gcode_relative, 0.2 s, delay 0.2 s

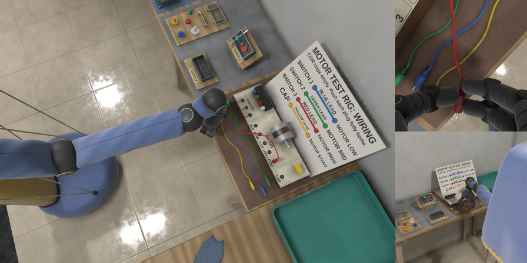R 856 -250 41, 9 3 -100, -80 -59 -9, 3, tips 0 -15 158, 15 10 160, -15 12 160. Base. Camera 655 -548 1081, 11 27 -96, 92 -39 0

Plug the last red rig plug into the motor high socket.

G91 G1 X13.8 Y-35.3 Z16.6 A-6.7 B-15.2 C3.6 S0.0
